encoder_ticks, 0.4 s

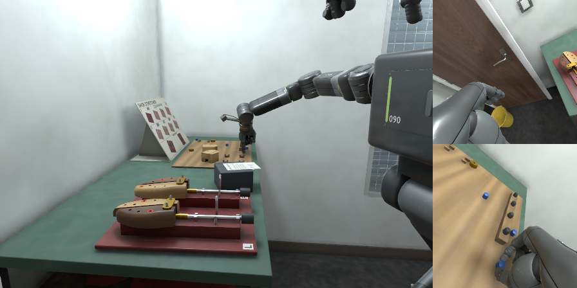R joints 64 91 -88 72 60 -71 106, 259 -770 25, -1 1 -100, -36 -93 0, 3, tips 16 34 124, 16 60 125, 7 44 72, -10 40 64, -21 39 57. L joints 135 55 -80 116 98 -105 67, 357 223 445, 0 0 -100, -100 -10 0, 96, tips 15 12 123, 21 -106 124, 4 -106 125, -13 -107 122, -28 -104 102. Torso joints 295. Base. Camera 604 560 361, -15 -96 -22, -99 15 0
2773,3081,1045,2866,2728,1241,3250,3,16,34,124,16,60,125,7,44,72,-10,40,64,-21,39,57,3585,2679,1138,3371,3167,856,2805,96,15,12,123,21,-106,124,4,-106,125,-13,-107,122,-28,-104,102,295,0,0,2048

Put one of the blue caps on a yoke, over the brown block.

2830,3133,1141,2932,2705,1112,3180,0,16,39,123,17,55,124,7,44,69,-10,41,60,-21,40,55,3585,2679,1138,3371,3167,856,2804,96,15,12,123,21,-106,124,4,-106,125,-13,-107,122,-28,-104,102,295,0,0,2048
